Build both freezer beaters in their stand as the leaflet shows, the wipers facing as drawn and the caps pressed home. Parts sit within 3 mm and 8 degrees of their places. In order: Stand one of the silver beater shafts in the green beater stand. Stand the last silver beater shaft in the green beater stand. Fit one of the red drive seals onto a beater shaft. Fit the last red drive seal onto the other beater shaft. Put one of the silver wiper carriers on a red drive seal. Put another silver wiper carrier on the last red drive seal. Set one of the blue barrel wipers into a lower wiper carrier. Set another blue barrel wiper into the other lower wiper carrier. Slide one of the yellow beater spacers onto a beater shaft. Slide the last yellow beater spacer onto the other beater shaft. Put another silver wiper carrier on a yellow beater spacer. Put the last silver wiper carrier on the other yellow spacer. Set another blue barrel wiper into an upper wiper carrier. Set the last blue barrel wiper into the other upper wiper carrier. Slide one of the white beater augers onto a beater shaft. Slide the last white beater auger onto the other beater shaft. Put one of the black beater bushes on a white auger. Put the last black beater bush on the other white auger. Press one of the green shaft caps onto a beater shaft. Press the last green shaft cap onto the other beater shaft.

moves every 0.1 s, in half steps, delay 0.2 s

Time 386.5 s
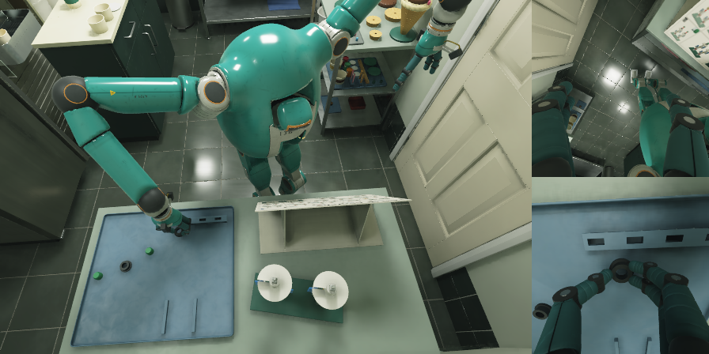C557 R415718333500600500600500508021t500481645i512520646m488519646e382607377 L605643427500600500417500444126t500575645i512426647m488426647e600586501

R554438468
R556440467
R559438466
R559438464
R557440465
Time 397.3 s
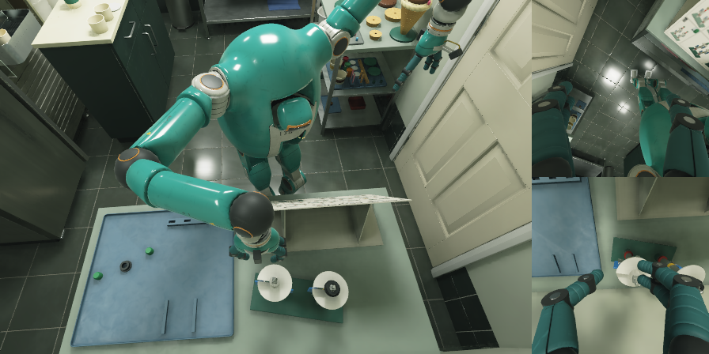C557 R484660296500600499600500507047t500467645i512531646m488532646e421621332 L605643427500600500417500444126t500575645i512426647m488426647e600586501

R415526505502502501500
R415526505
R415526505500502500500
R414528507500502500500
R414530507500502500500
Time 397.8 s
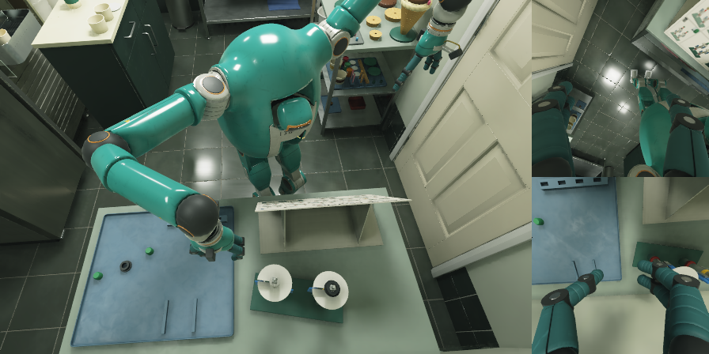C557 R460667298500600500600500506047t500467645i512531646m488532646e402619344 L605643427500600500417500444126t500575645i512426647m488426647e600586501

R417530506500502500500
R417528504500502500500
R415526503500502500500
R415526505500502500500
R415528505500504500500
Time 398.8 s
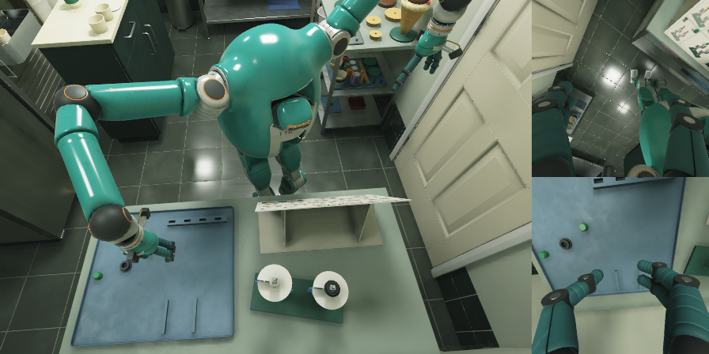C557 R413683301500600500600500501047t500467645i512531646m488532646e385610369 L605643427500600500417500444126t500575645i512426647m488426647e599586501

R415530503500504500500
R415528505
R419530506
R427546507
R436562505
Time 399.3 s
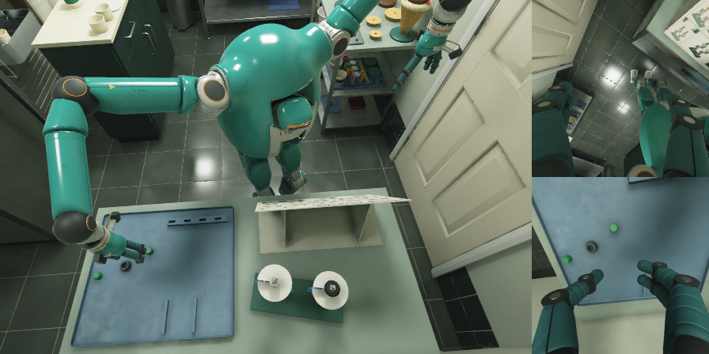C557 R389692303500600500600500499047t500467645i512531646m488532646e383608373 L605643427500600500417500444126t500575645i512426647m488426647e599586501

R442568505
R446566504
R459564504
R474562504
R487552502
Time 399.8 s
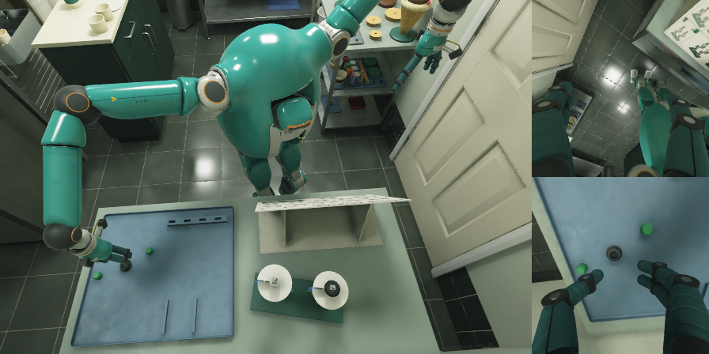C557 R374710304500600500600500499047t500467645i512531646m488532646e384613367 L605643427500600500417500444126t500575645i512426647m488426647e599586501

R496538501
R497520501
hold
hold
hold
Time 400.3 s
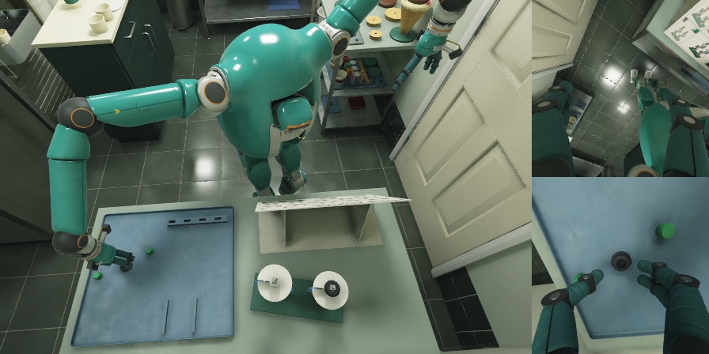C557 R372718304500600500600500499047t500467645i512531646m488532646e385616364 L605643427500600500417500444126t500575645i512426647m488426647e599586501

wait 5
R500508500
R499514502
R499518502
R502520501
R503522499
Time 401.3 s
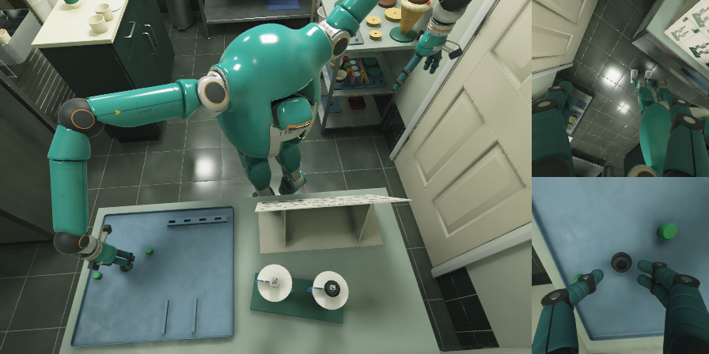C557 R372720305500600500600500499047t500467645i512531646m488532646e386617363 L605643427500600500417500444126t500575645i512426647m488426647e599586501

R500522500
R500520500
R500516500500502500500
R500510500
R500506500
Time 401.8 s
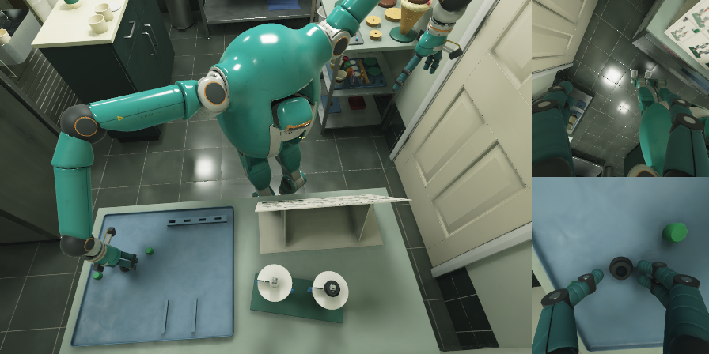C557 R373726305500600500600500499047t500467645i512531646m488532646e386619360 L605643427500600500417500444126t500575645i512426647m488426647e599586501

hold
hold
Rt500504500i500497500m500496500
Ri500496500
Rt500504500m500496500
Rt500504500i500496500m500496500
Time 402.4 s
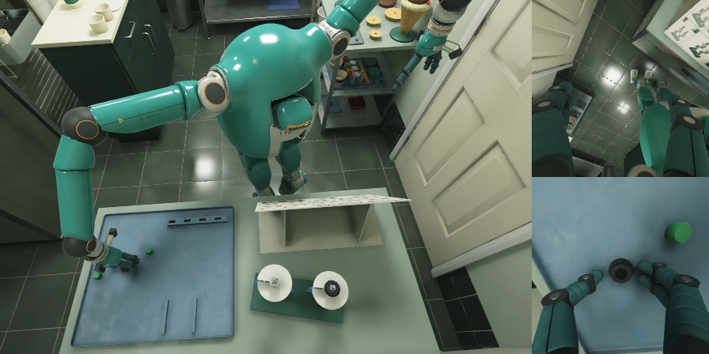C557 R372727305500600500600500499044t500469645i512530646m488530646e387620359 L605643427500600500417500444126t500575645i512426647m488426647e599586501

Rt500504500i500496500m500496500
Rt500504500m500496500
Rt500504500i500496500m500496500
Rt500504500m500496500
Rt500504500i500496500m500496500
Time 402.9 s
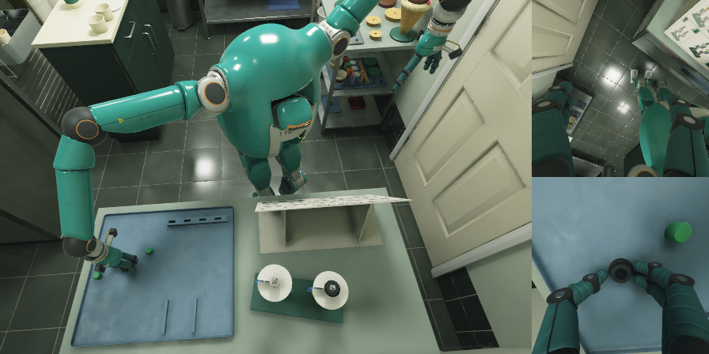C557 R372727305500600500600500499033t500475645i512525646m488525646e387620359 L605643427500600500417500444126t500575645i512426647m488426647e599586501

Rt500504500m500496500
Rt500504500i500497500m500496500
Rt500499500i500496500m500496500
Rt500502499i500499500m500499499
Rt500507498i500496499m500496499
Rt500513496i500494498m500493498
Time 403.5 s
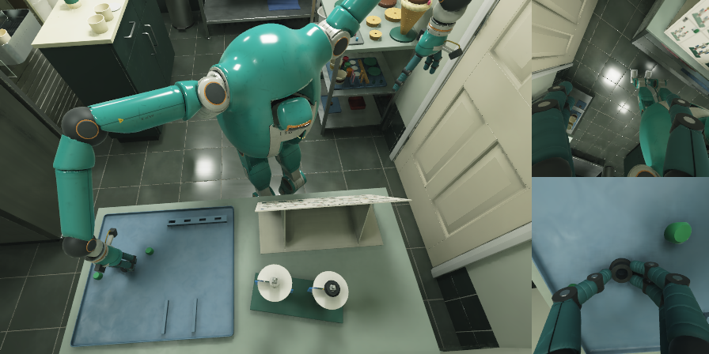C557 R373727305500600500600500499025t500478646i512520646m488520647e387620360 L605643427500600500417500444126t500575645i512426647m488426647e599586501

Rt500513495i500492497m500491497
Rt500512496i500490497m500490497
Rm500489496
hold
R500500500
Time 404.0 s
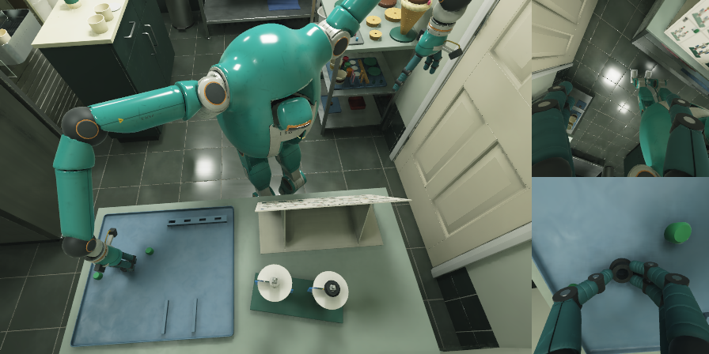C557 R372727305500600500600500499022t500481645i512520646m488520647e387620360 L605643427500600500417500444126t500575645i512426647m488426647e599586501

R500486500
R500470500
R500448500
R504434499
R529434494
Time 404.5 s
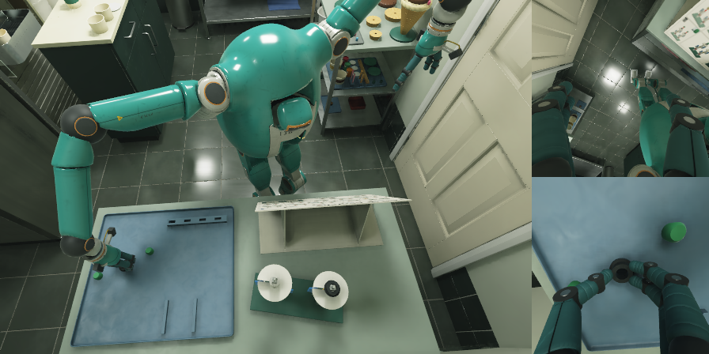C557 R372722305500600500600500499021t500481645i512520646m488519646e386616363 L605643427500600500417500444126t500575645i512426647m488426647e599586501

R557442491
R571448488
R573452489
R573452489
R571448488
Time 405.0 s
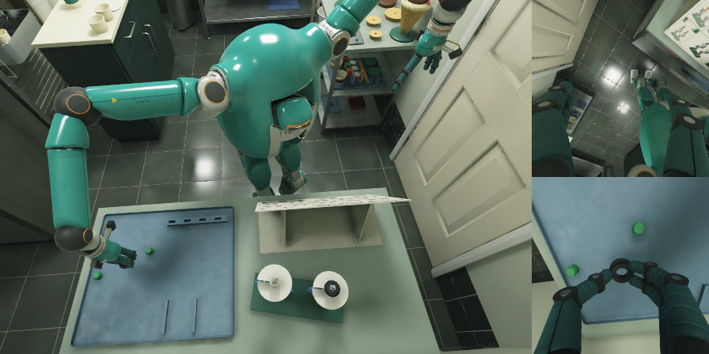C557 R385706303500600500600500499021t500481645i512520646m488519646e384611368 L605643427500600500417500444126t500575645i512426647m488426647e599586501

R571448488e498504499
R573450487
R575450488
R573452489
R574450490
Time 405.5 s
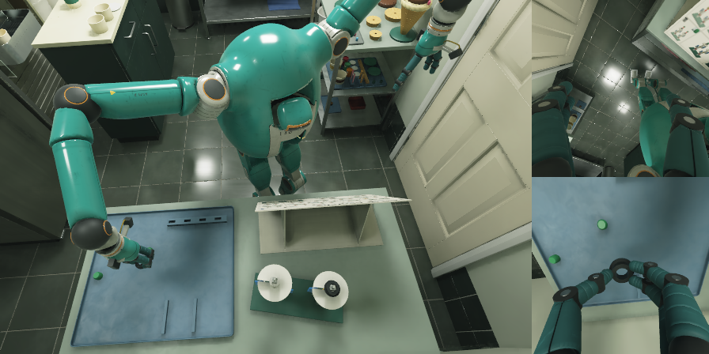C557 R405692299500600500600500498021t500481645i512520646m488519646e385611368 L605643427500600500417500444126t500575645i512426647m488426647e599586501

R577448488
R578452486
R578458484
R579464482
R581466483
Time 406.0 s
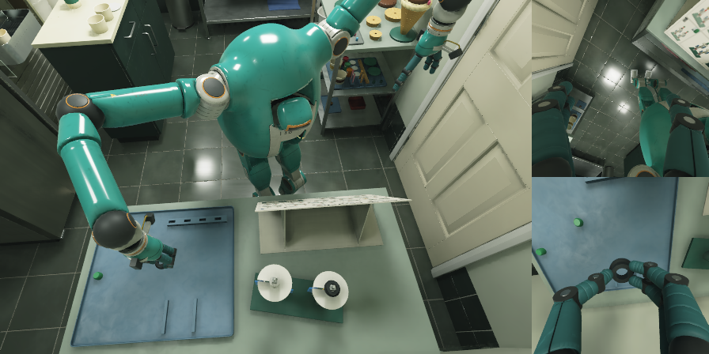C557 R426678296500600500600500499021t500481645i512520646m488519646e389614359 L605643427500600500417500444126t500575645i512426647m488426647e599586501

R583468482
R585470482
R586470485
R584470484
R583468484
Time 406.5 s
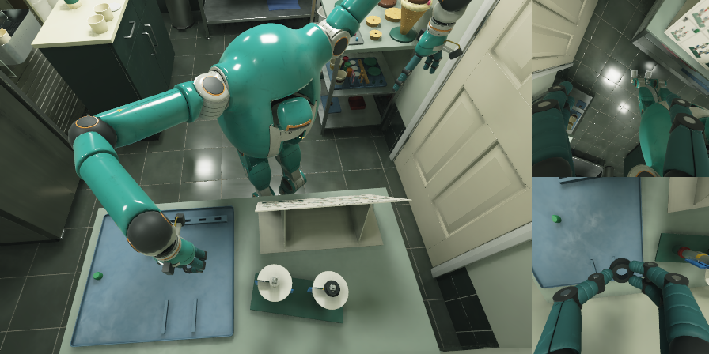C557 R448669291500600500600500499021t500481645i512520646m488519646e400618345 L605643427500600500417500444126t500575645i512426647m488426647e599586501

R584468484e566500456
R584476486m500492498
R585486489
R588496487
R586498485
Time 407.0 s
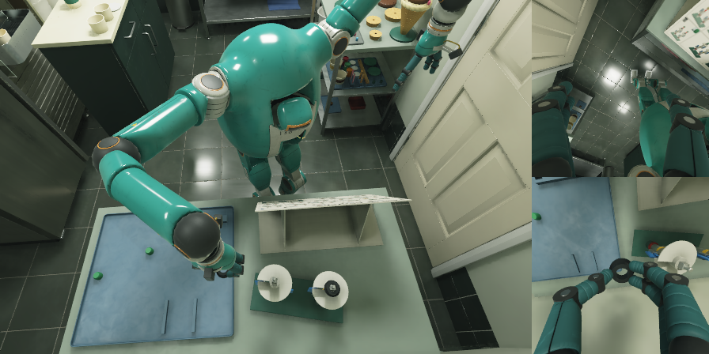C557 R472661287500600500600500498021t500481645i512520646m488519646e418620333 L605643427500600500417500444126t500575645i512426647m488426647e599586501

R581504488
R569512492
R554516496
R537516497
R518510497
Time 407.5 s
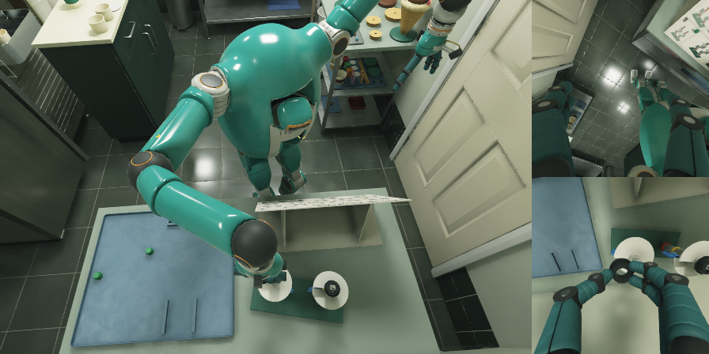C557 R493662284500600500600500499021t500481645i512520646m488519646e436622327 L605643427500600500417500444126t500575645i512426647m488426647e599586501

R504504499
hold
R500500500
hold
hold
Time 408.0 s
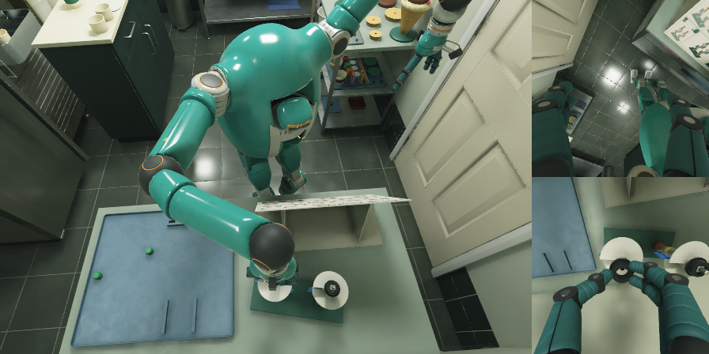C557 R497664284500600500600500499021t500481645i512520646m488519646e438623327 L605643427500600500417500444126t500575645i512426647m488426647e599586501

R500502500
R500504500
R500506500
R500508500
R500508500
R500508500
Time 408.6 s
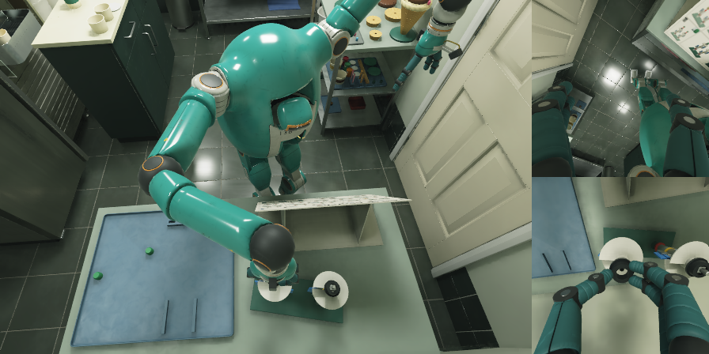C557 R497665284500600500600500499021t500481645i512520646m488519646e438623326 L605643427500600500417500444126t500575645i512426647m488426647e599586501

R500506500
R501506498
R501506498
R500508500
R500508500
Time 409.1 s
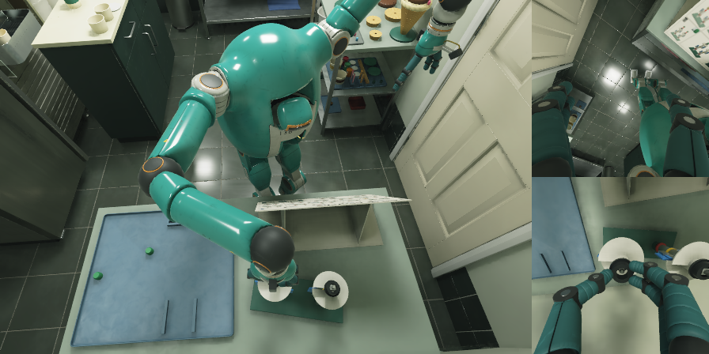C557 R497667284500600500600500499021t500481645i512520646m488519646e437624326 L605643427500600500417500444126t500575645i512426647m488426647e599586501

hold
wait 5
R499502497
hold
R498504499
R500504500
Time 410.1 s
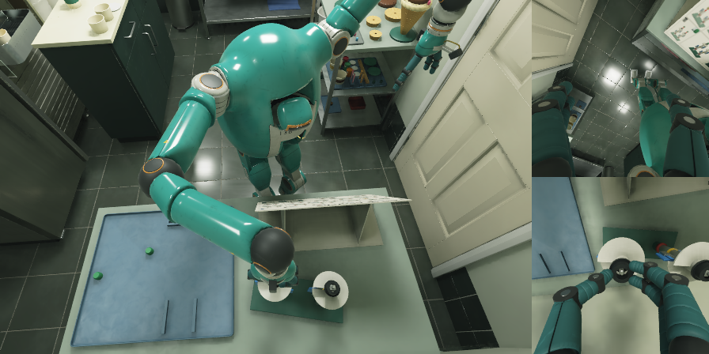C557 R497669283500600500600500499021t500481645i512520646m488519646e437625326 L605643427500600500417500444126t500575645i512426647m488426647e599586501

R500504500i500490496
R499504502
R500506500
hold
R500504500
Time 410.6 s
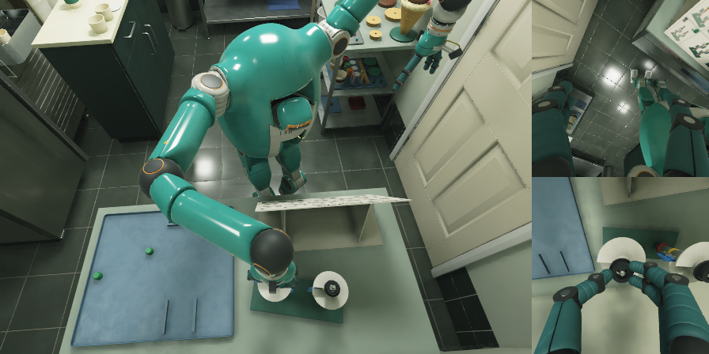C557 R497670284500600500600500499021t500481645i512520646m488519646e437625326 L605643427500600500417500444126t500575645i512426647m488426647e599586501

R500504500
R500504500
R500504500
R500504500
R501504498
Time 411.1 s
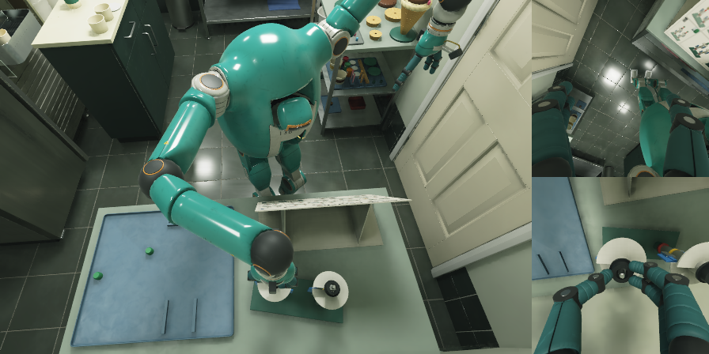C557 R497671284500600500600500499021t500481645i512520646m488519646e437626326 L605643427500600500417500444126t500575645i512426647m488426647e599586501

R501504498
R500504500e498494499
R499504502
R499504502
hold
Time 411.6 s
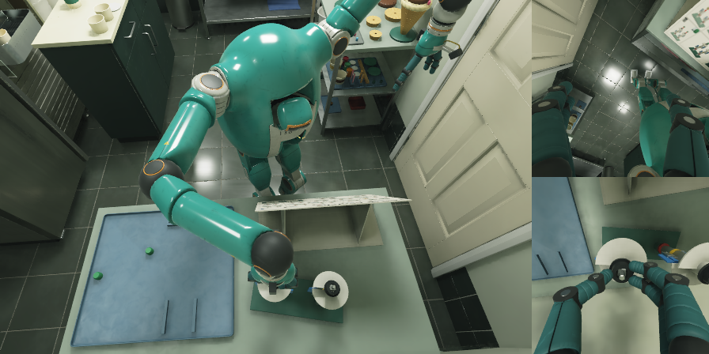C557 R497672283500600500600500499021t500481645i512520645m488519646e436625326 L605643427500600500417500444126t500575645i512426647m488426647e600587501

R498506499
R500508500
R500500500
hold
hold
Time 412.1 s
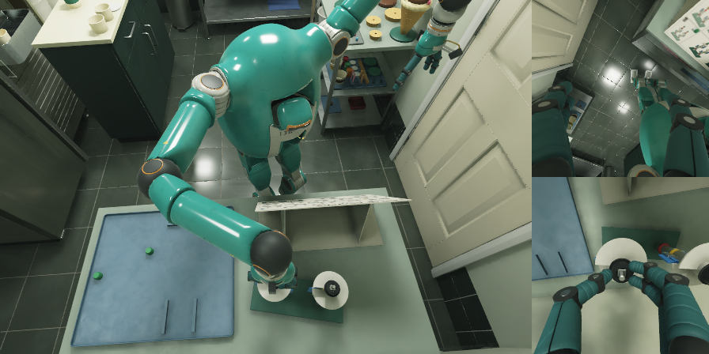C557 R497672283500600500600500498021t500481645i512519645m488519646e436625326 L605643427500600500417500444126t500575645i512426647m488426647e600586501

hold
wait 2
Rt500508497i500493498m500494498
Rt500502500i500498500m500498500
Rt500499500i500501500m500501500
Rt500498500i500502500m500503500
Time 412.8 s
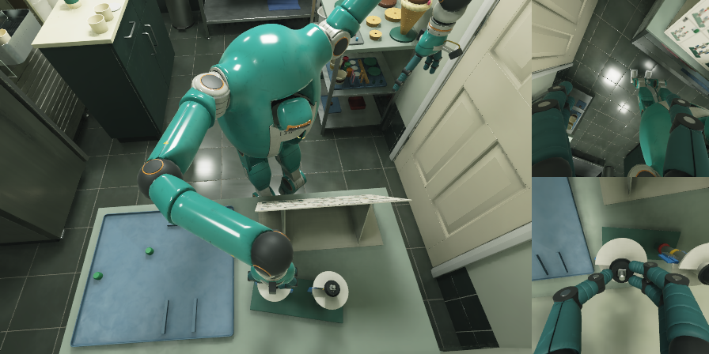C557 R497672283500600500600500499021t500481645i512520646m488519646e436625326 L605643427500600500417500444126t500575645i512426647m488426647e600587501

Rt500497500i500504500m500504500
Rt500495500i500505500m500505500
Rt500490500i500511500m500511500
Ri500507501
Rt500494500m500506501
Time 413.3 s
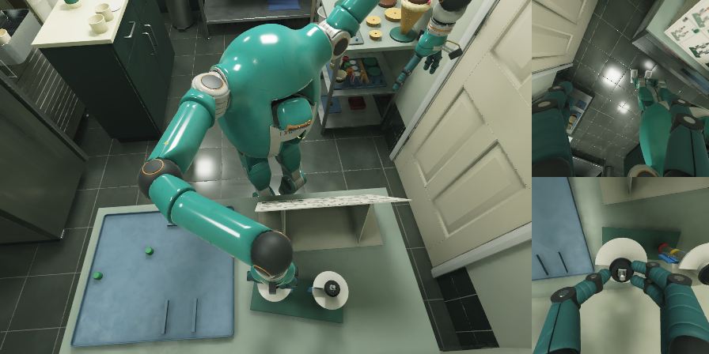C557 R497672283500600500600500499031t500476646i512524646m488523646e436625326 L605643427500600500417500444126t500575645i512426647m488426647e600587501

hold
hold
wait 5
R499486502
R497468503
R486452506
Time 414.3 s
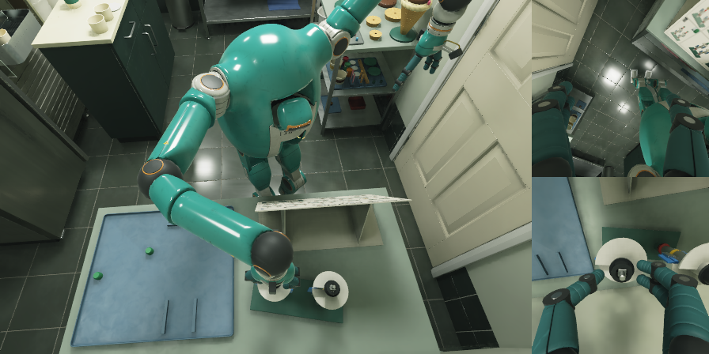C557 R497672284500600500600500499045t500469645i512531647m488531647e436625326 L605643427500600500417500444126t500575645i512426647m488426647e600587501

R472450510t500501500i500499500m500499500
R446472519500502500500
R425500525500506500500
R416512528502508501500t500504499i500497499m500496499
R418512529502508501500t500502500i500497500m500497500
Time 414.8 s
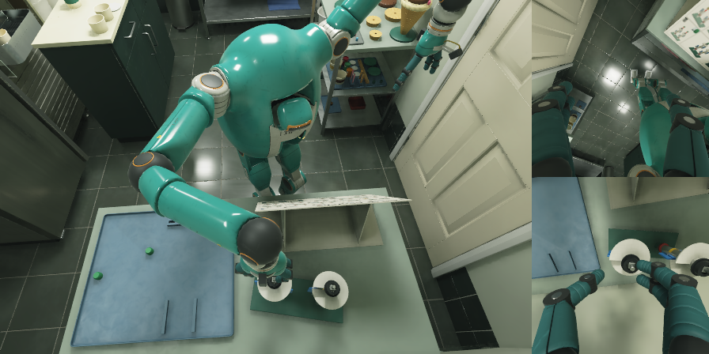C557 R488662287500600500600500497044t500469646i512530647m488530647e426621330 L605643427500600500417500444126t500575645i512426647m488426647e600587501

R420512528500506500500t500504499i500497499m500496499
R419512525500506500500t500501500i500498500m500498500
R418512527502508501500t500503500i500498500m500497500
R418516529502506501500t500500501m500499500
R420526528500504500500t500503500i500497500m500497500
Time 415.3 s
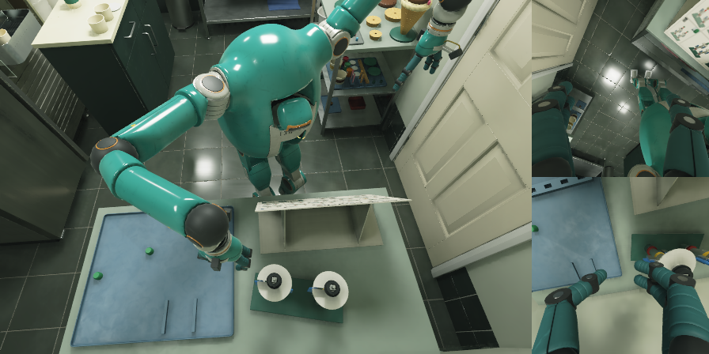C557 R465666294500600500600500490037t500473645i512527646m488526646e405619341 L605643427500600500417500444126t500575645i512426647m488426647e600587501

R423534524500502500500t500499500i500500501m500501500
R423538524i500501500m500501500
R421540524i500501500
R419538525
R419536525
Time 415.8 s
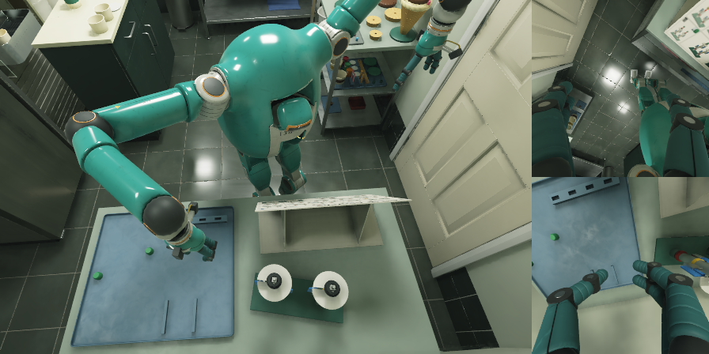C557 R443674302500600500599500488035t500473645i512526647m488526646e390614357 L605643427500600500417500444126t500575645i512426647m488426647e600587501

R419538525e473482554
R423540524
R423540524
R421542526
R421540524
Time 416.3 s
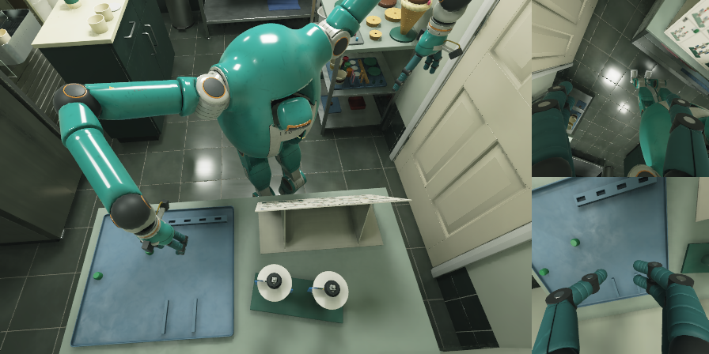C557 R421685309500600500599500488036t500473645i512526646m488526646e383609372 L605643427500600500417500444126t500575645i512426647m488426647e599586501

R424540523
R429544520
R432548517
R440558513
R451566508
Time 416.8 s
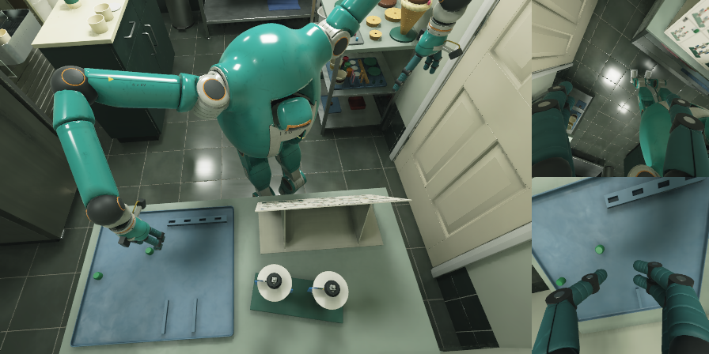C557 R401697315500600500599500488036t500473645i512526646m488526646e382606379 L605643427500600500417500444126t500575645i512426647m488426647e599586501

R465570506
R476568503
R487556502
R496540501
R500520500
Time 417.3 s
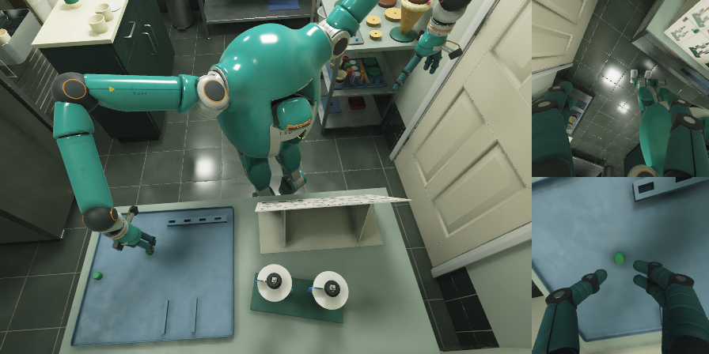C557 R390715317500600500599500488036t500473645i512526646m488526646e383610373 L605643427500600500417500444126t500575645i512426647m488426647e599586501

hold
R500500500
hold
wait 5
R499506502
R501514504
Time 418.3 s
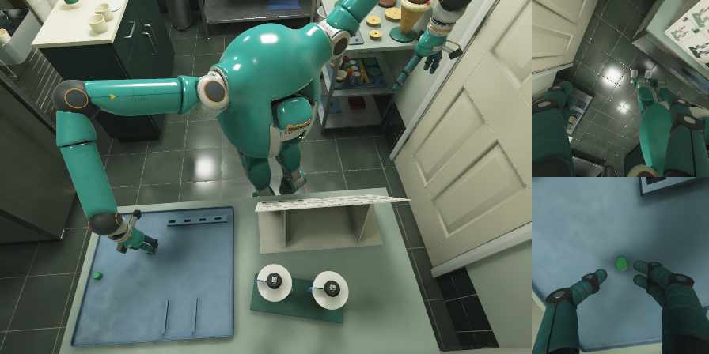C557 R390719317500600500599500488036t500473645i512526646m488526646e383610372 L605643427500600500417500444126t500575645i512426647m488426647e599586501

R501518504
R501520503
R502520501
R500520500
R498516499
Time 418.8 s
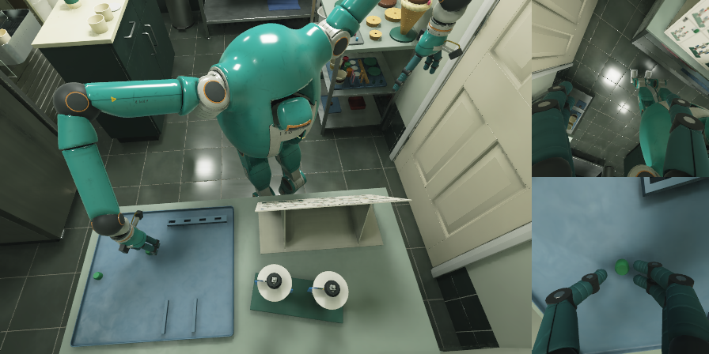C557 R390723317500600500599500488036t500473645i512526646m488526646e383612369 L605643427500600500417500444126t500575645i512426647m488426647e599586501

R500512500
R500510500
hold
R500502500
Rt500504500i500496500m500496500
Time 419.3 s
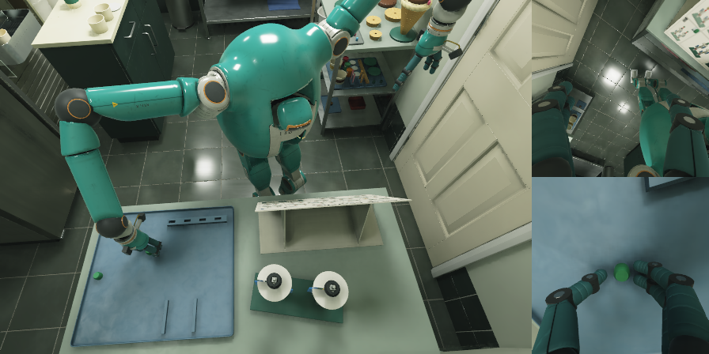C557 R390727317500600500599500488036t500473645i512526646m488526646e384613367 L605643427500600500417500444126t500575645i512426647m488426647e599586501

Ri500495500m500495500
Rt500504500
Rt500504500i500495500m500495500
Rt500504500i500495500m500495500
Rt500504500i500495500m500495500
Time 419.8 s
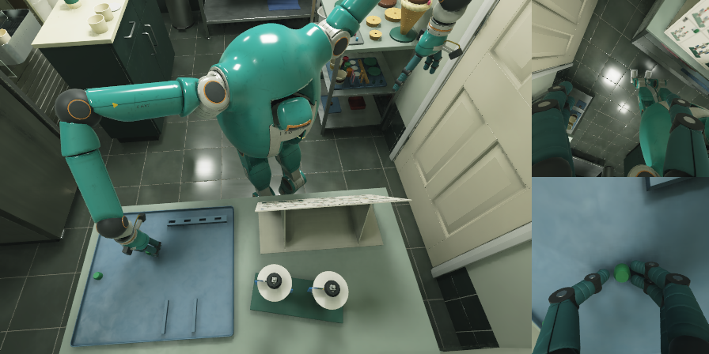C557 R390727317500600500599500488027t500477645i512521646m488521646e384613367 L605643427500600500417500444126t500575645i512426647m488426647e599586501

Rt500504500i500495500m500495500
Rt500504500i500495500m500495500
Rt500502500i500495500m500495500
Rt500501500i500499500m500499500
Rt500510496i500493497m500492497
Rt500520491i500486494m500485494
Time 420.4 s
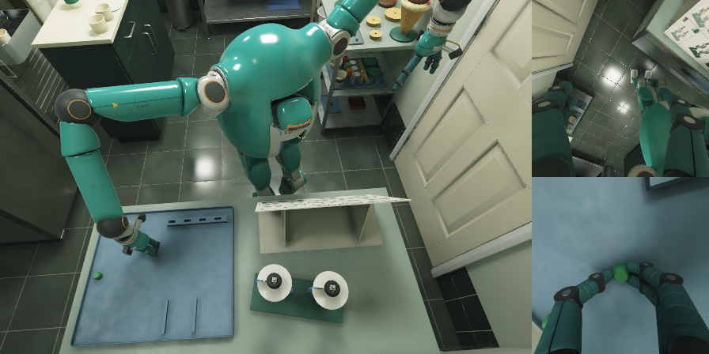C557 R390727317500600500599500488017t500481646i512515647m488516647e384613367 L605643427500600500417500444126t500575645i512426647m488426647e599586501

Rt500526487i500481491m500480491
Rm500480491
Ri500481491m500479490
hold
hold
